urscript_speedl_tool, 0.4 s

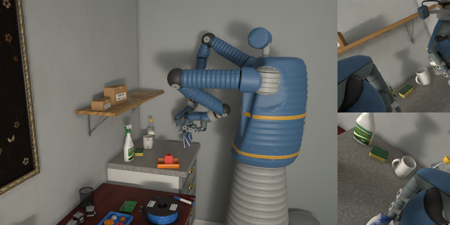R 130 612 2086, 19 98 -5, -94 20 27, 0, tips 27 67 195, 37 90 199, 7 85 197, -22 85 194. L 149 535 1813, -31 91 28, 84 40 -36, 0, tips 36 -69 129, 32 -76 198, 11 -70 120, -18 -65 107. Camera 1637, 0 21 98, 100 0 0

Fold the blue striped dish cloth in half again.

speedl(in_tool([0.004, 0.022, 0.031, 0.00, 0.00, 0.00]), a=5) # right
rq_move(255) # right
set_thumb([0.000, 0.000, 0.000]) # right
set_index([0.000, 0.000, 0.000]) # right
set_middle([0.000, 0.000, 0.000]) # right
set_ring([0.000, 0.000, 0.000]) # right
speedl(in_tool([0.000, 0.000, 0.000, 0.00, 0.00, 0.00]), a=5) # left
rq_move(255) # left
set_thumb([0.000, 0.000, 0.000]) # left
set_index([0.000, 0.000, 0.000]) # left
set_middle([0.000, 0.000, 0.000]) # left
set_ring([0.000, 0.000, 0.000]) # left
